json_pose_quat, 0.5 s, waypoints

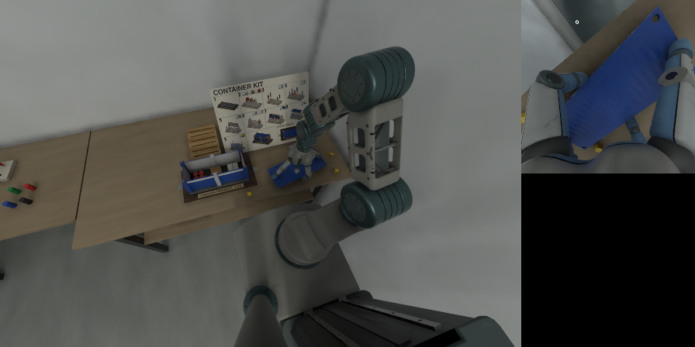R 372 -142 24, 0 -1 -100, 99 16 0, 97, tips 0 -58 157, 119 0 142, 0 59 158, -119 0 143. Base. Head -17 62. Camera 2 144 785, 45 -14 -88, -29 -96 0
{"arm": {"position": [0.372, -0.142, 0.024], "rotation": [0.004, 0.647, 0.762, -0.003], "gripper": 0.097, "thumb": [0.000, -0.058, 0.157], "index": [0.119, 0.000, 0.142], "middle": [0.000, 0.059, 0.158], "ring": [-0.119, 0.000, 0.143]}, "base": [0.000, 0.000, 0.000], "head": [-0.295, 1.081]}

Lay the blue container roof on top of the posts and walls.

{"arm": {"position": [0.373, -0.137, 0.045], "rotation": [0.005, 0.648, 0.762, -0.003], "gripper": 0.083, "thumb": [0.000, -0.044, 0.156], "index": [0.112, 0.000, 0.147], "middle": [0.000, 0.037, 0.155], "ring": [-0.110, 0.000, 0.149]}}
